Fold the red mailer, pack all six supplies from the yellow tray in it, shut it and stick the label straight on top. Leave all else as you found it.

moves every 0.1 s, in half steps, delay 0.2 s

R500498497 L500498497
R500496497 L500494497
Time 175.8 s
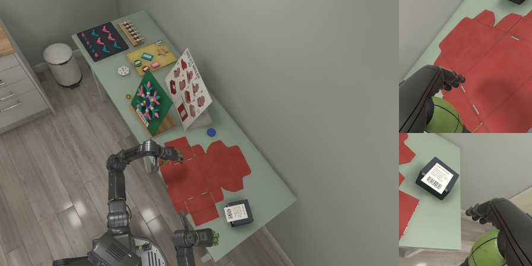C562 R536846297500600500598500519096t515488623i521606624m504606625r487607622l472604602e521820219 L495868395500600500402500481096t515512623i521394624m504394625r487393622l472396602e421874394

R499488498e500490503 L499488498e500492500
R499478498e500478503 L499476498e500482500
R499468498e500468503 L499466498e500472500
R500462497e500462503 L500460497e500464500
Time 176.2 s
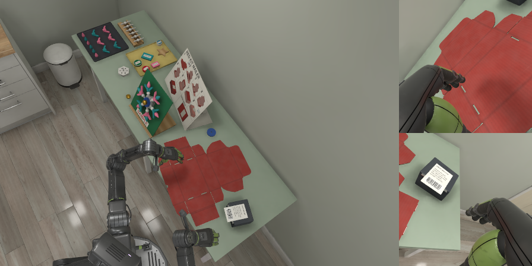C562 R536844297500600500598500519096t515488623i521606624m504606625r487607622l472604602e521819219 L495866396500600499402500481096t515512623i521394624m504394625r487393622l472396602e421873394

R500452497e498456504 L500452497e500456500
R500446497e496454505 L500446497e501450502
R499452498e498456504 L499452498e500456500
R498456497e500456503 L499454498e500458500
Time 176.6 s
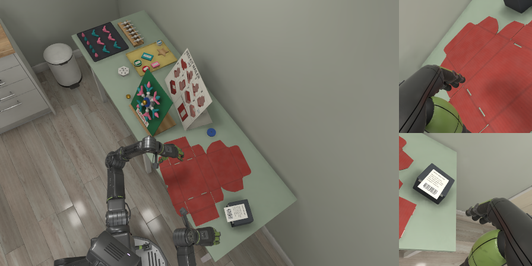C562 R536835297500600500598500519096t515488623i521606624m504606625r487607622l472604602e521811219 L495857395500600500402500481096t515512623i521394624m504394625r487393622l472396602e421865394

R499456498e500456503 L499456498e500460500
R500456497e500458503 L500454497e500460500
R500456497e500458503 L500456497e500460500
R498454497e500456503 L499454498e500458500
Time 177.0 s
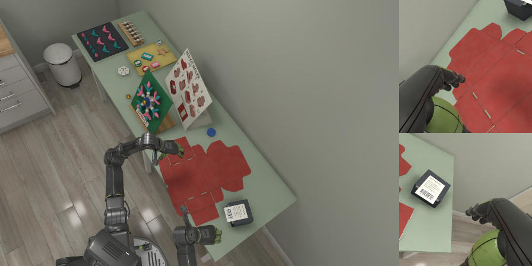C562 R536825297500600500598500519096t515488623i521606624m504606625r487607622l472604602e521801219 L495847396500600499402500481096t515512623i521394624m504394625r487393622l472396602e421855394

R498454497e500456503 L499454498e500458500
R499454498e498456504 L498454497e500458500
R500458497e500458503 L498458497e499460498
R498458497e500458503 L499456498e499460498
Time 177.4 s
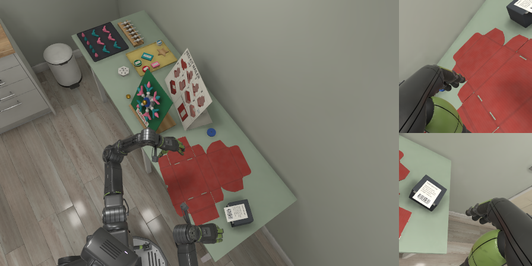C562 R536815297500600500598500519096t515488623i521606624m504606625r487607622l472604602e521792219 L495837396500600499402500481096t515512623i521394624m504394625r487393622l472396602e421845394

R498458497e500458503 L500456497e500460500
R498456497e500458503 L499456496e500460500
R499456498e500458503 L498454497e500460500
R499456498e500458503 L499454498e500460500
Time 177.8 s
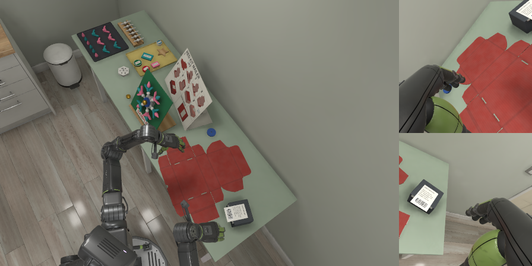C562 R536806297500600500598500519096t515488623i521606624m504606625r487607622l472604602e521783219 L495828396500600499402500481096t515512623i521394624m504394625r487393622l472396602e421836394

R498454497e498456504 L499454498e500458500
R498456497e500458503 L498456497e500460500
R498458497e500458503 L498456497e500462500
R498462497e501460502 L498460497e499464498
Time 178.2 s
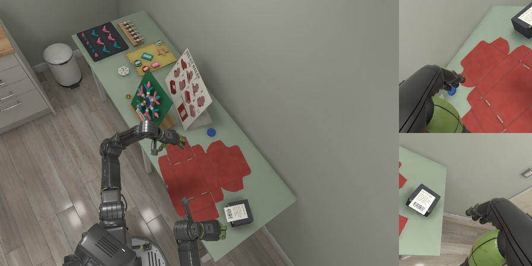C562 R536797297500600500598500519096t515488623i521606624m504606625r487607622l472604602e521773219 L495819396500600499402500481096t515512623i521394624m504394625r487393622l472396602e421827394

R499468496e503464500 L498470497e496470498
R499480496e503476500 L498480497e497482500
R498492497
hold
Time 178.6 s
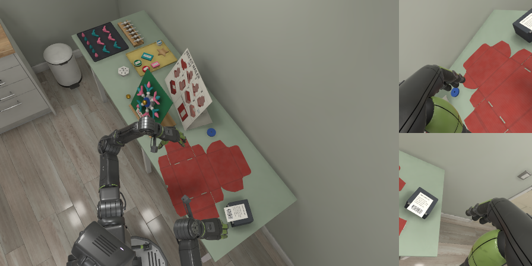C562 R536790297500600500598500519096t515488623i521606624m504606625r487607622l472604602e521765219 L495812396500600499402500481096t515512623i521394624m504394625r487393622l472396602e421819394

hold
hold
hold
hold
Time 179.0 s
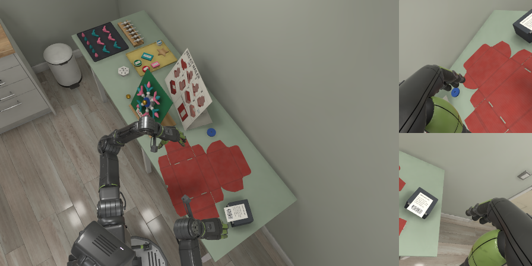C562 R536790297500600500598500519096t515488623i521606624m504606625r487607622l472604602e521764219 L495812396500600499402500481096t515512623i521394624m504394625r487393622l472396602e421818394

B500503501
B501510503
B501518506
B502526508
B502533510
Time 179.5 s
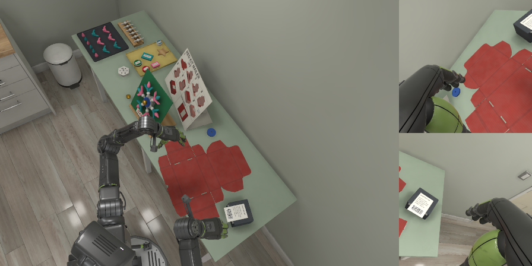C562 R536790298500600500598500520096t515488623i521606624m504606625r487607622l472604602e521764221 L495811396500600500402500480096t515512623i521394624m504394625r487393622l472396602e420818395

B502538512
B502543514
B503548516
B503552517
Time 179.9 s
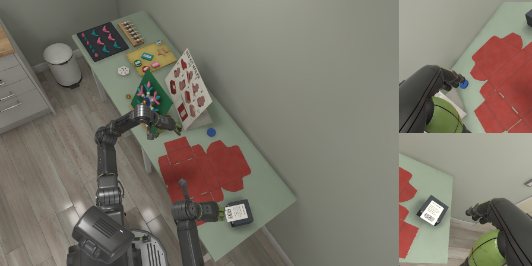C562 R533790316500600500597500522096t515488623i521606624m504606625r487607622l472604602e520764237 L489812413500600500403500477096t515512623i521394624m504394625r487393622l472396602e414818408

B503554517
B503555517
B503555518
B503555518
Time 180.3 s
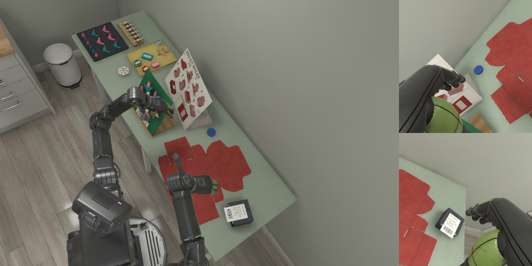C562 R527790342500600500596500527096t515488623i521606624m504606625r487607622l472604602e518764263 L478811437500600499404500473096t515512623i521394624m504394625r487393622l472396602e403818429

R498496494 B503552516
B503549515
B502545514
B502540513
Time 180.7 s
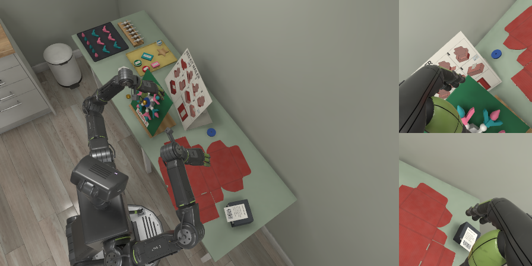C562 R519790370500600500595500532096t515488623i521606624m504606625r487607622l472604602e515764290 L465812462500600499405500468096t515512623i521394624m504394625r487393622l472396602e391818450

B502534511
B502527509
B501520507
B501513504
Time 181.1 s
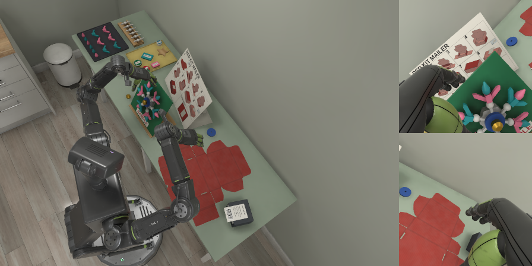C562 R511789391500600500593500536096t515488623i521606624m504606625r487607622l472604602e511764311 L454812481500600499407500464096t515512623i521394624m504394625r487393622l472396602e381818466

hold
hold
hold
hold
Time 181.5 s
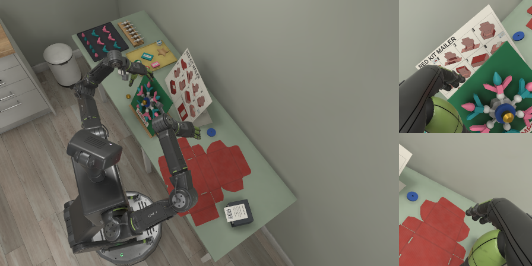C562 R509789398500600500593500537096t515488623i521606624m504606625r487607622l472604602e510764317 L450812487500600499407500463096t515512623i521394624m504394625r487393622l472396602e378817471

hold
hold
Rm500499500
Ri498500500m500485500r500492501l500499501
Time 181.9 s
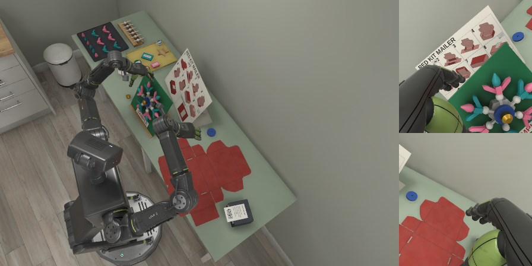C562 R509789397500600500593500537096t515488623i521606624m504606625r487607622l472604602e509764318 L451811486500600500407500463096t515512623i521394624m504394625r487393622l472396602e378818471

Ri496500500m500453485r500462496l502480507
R500498493i495500500m501446465r502438471l505448498
Rm502460454r502448450l507438471 L499496496
Ri498500500m502483465r503475452l505460452
